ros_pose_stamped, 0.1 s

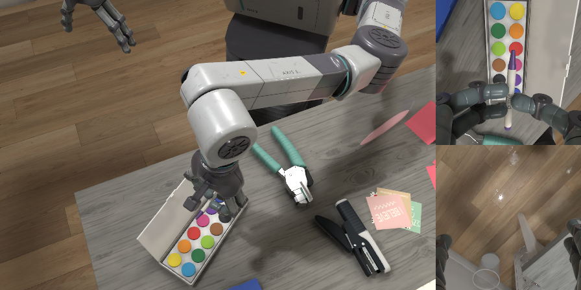R 616 -285 217, 0 0 -100, 0 100 0, 126, tips 0 -75 146, 12 74 147, -12 74 147. L 838 69 120, 1 -7 -100, -24 -97 6, 2, tips 0 11 129, 12 -8 131, -12 -8 131. Camera 1120 189 771, -51 -20 -84, -37 93 0
right_pose: {position: {x: 0.6155, y: -0.2855, z: 0.2168}, orientation: {x: 0.001, y: -1.000, z: -0.001, w: 0.001}}
right_gripper: {position: 0.1261}
right_thumb: {thumb_x: 0.0000, thumb_y: -0.0749, thumb_z: 0.1456}
right_index: {index_x: 0.0115, index_y: 0.0736, index_z: 0.1467}
right_middle: {middle_x: -0.0115, middle_y: 0.0736, middle_z: 0.1467}
left_pose: {position: {x: 0.8382, y: 0.0686, z: 0.1204}, orientation: {x: 0.992, y: -0.122, z: 0.007, w: 0.033}}
left_gripper: {position: 0.0020}
left_thumb: {thumb_x: 0.0000, thumb_y: 0.0113, thumb_z: 0.1293}
left_index: {index_x: 0.0115, index_y: -0.0077, index_z: 0.1307}
left_middle: {middle_x: -0.0115, middle_y: -0.0080, middle_z: 0.1306}

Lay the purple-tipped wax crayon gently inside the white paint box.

right_pose: {position: {x: 0.6157, y: -0.2850, z: 0.2170}, orientation: {x: 0.001, y: -1.000, z: -0.001, w: 0.001}}
left_pose: {position: {x: 0.8407, y: 0.0735, z: 0.1004}, orientation: {x: 0.994, y: -0.102, z: 0.007, w: 0.031}}
left_gripper: {position: 0.0000}
left_thumb: {thumb_x: 0.0000, thumb_y: 0.0084, thumb_z: 0.1272}
left_index: {index_x: 0.0115, index_y: -0.0050, index_z: 0.1294}
left_middle: {middle_x: -0.0115, middle_y: -0.0063, middle_z: 0.1294}
